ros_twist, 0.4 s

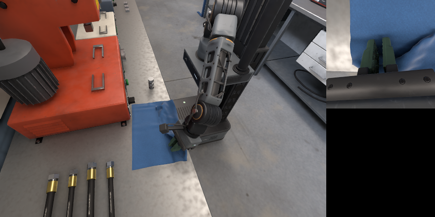R 421 511 22, 49 7 -87, 15 -99 0, 11. Camera 525 728 578, -15 -58 -80, -97 24 1

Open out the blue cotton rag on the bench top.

twist: {linear: {x: 0.000, y: 0.000, z: 0.001}, angular: {x: 0.00, y: 0.00, z: 0.00}}
gripper: {position: 0.006}
